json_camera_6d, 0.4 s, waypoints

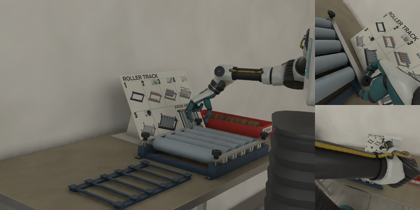R 176 61 2030, -4 98 19, -99 -6 10, 48, tips 15 15 124, 24 78 125, 6 78 125, -10 41 66, -21 39 60. Base. Camera 532, 5 -98 -19
{"arm": {"position": [0.176, 0.061, 2.030], "rotation": [-0.111, 0.189, -0.976, -0.993, -0.063, 0.101], "gripper": 0.048, "thumb": [0.015, 0.015, 0.124], "index": [0.024, 0.078, 0.125], "middle": [0.006, 0.078, 0.125], "ring": [-0.010, 0.041, 0.066], "little": [-0.021, 0.039, 0.060]}, "base": [0.000, 0.000, 0.000]}

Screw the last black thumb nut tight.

{"arm": {"position": [0.174, 0.061, 2.030], "rotation": [0.416, 0.194, -0.888, -0.908, 0.038, -0.417], "gripper": 0.048, "thumb": [0.015, 0.015, 0.124], "index": [0.024, 0.078, 0.125], "middle": [0.006, 0.078, 0.125], "ring": [-0.010, 0.041, 0.065], "little": [-0.021, 0.039, 0.059]}, "base": [0.000, 0.000, 0.000]}
